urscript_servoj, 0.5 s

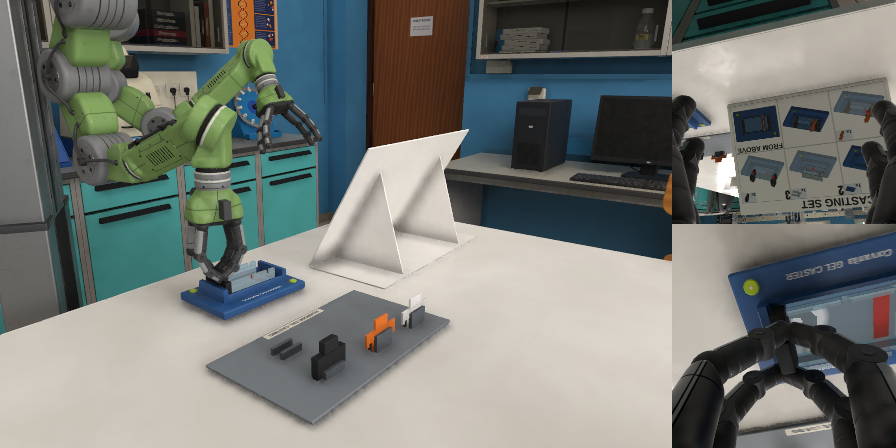R joints 52 -34 47 99 120 146 50, 247 -419 965, -2 -1 -100, 95 32 -2, 0, tips 20 -1 145, 18 9 145, -18 4 145, -18 -6 146. L joints -10 -14 54 92 152 141 -11, 484 18 1129, 24 -48 -85, 93 35 7, 126, tips 18 74 147, 18 -74 147, -18 -74 147, -18 74 147. Torso joints 846. Base. Camera 179 -1302 1297, 30 91 -28, 95 -31 0
servoj([0.9084, -0.5952, 0.8213, 1.7246, 2.1002, 2.5454, 0.8746]) # right
rq_move(255) # right
set_thumb([0.020, -0.001, 0.145]) # right
set_index([0.018, 0.009, 0.145]) # right
set_middle([-0.018, 0.004, 0.145]) # right
set_ring([-0.018, -0.006, 0.146]) # right
servoj([-0.1710, -0.2359, 0.9389, 1.6043, 2.6610, 2.4599, -0.1911]) # left
rq_move(0) # left
set_thumb([0.018, 0.074, 0.147]) # left
set_index([0.018, -0.074, 0.147]) # left
set_middle([-0.018, -0.074, 0.147]) # left
set_ring([-0.018, 0.074, 0.147]) # left
set_torso([0.846])
set_base([0.000, 0.000, 0.0000])

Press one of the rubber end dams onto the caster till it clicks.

servoj([0.9067, -0.5873, 0.8065, 1.7245, 2.1118, 2.5332, 0.8853]) # right
set_thumb([0.018, 0.017, 0.133]) # right
set_index([0.018, -0.020, 0.127]) # right
set_middle([-0.018, -0.023, 0.127]) # right
set_ring([-0.018, 0.024, 0.126]) # right
servoj([-0.1706, -0.2331, 0.9366, 1.6018, 2.6627, 2.4577, -0.1904]) # left
set_base([0.000, 0.000, 0.0003])
